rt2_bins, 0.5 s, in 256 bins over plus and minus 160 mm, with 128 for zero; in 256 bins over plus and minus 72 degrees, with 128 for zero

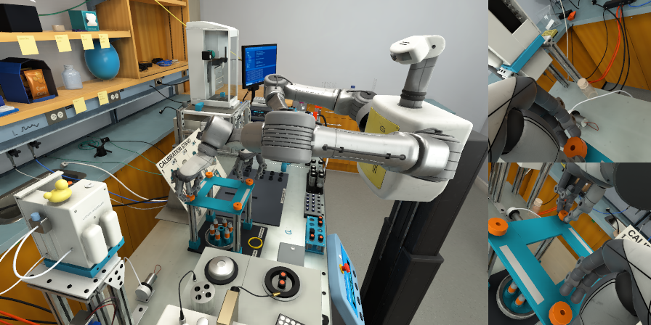R 542 12 247, 0 3 -100, 98 22 1, 36, tips 14 25 134, 26 77 135, 7 77 135, -11 45 64. L 733 130 237, 0 0 -100, -64 -77 -1, 19, tips 16 -33 133, 25 -69 135, 7 -68 134, -11 -44 68. Base. Camera 528 829 731, 4 -89 -46, -100 -6 3

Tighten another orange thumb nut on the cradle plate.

0 128 127 128 128 128 222 159 128 128 128 128 128 128 128 128 128 128 128 130 127 130 128 128 129 52 247 127 133 131 128 127 129 128 126 130 128 127 123 128 128 128
